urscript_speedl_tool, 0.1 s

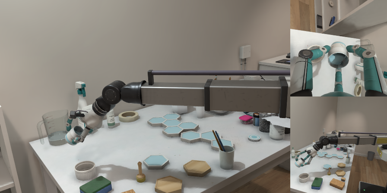R -293 447 1015, -69 68 23, -5 -37 93, 48, tips 0 -33 146, 27 15 146, -28 16 146. Camera 615, -2 30 95, 100 8 0

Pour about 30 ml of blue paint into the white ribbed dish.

speedl(in_tool([-0.062, -0.036, 0.064, 0.00, 0.00, 0.00]), a=5)
rq_move(196)
set_thumb([0.000, 0.000, 0.000])
set_index([0.000, 0.000, 0.000])
set_middle([0.000, 0.000, 0.000])
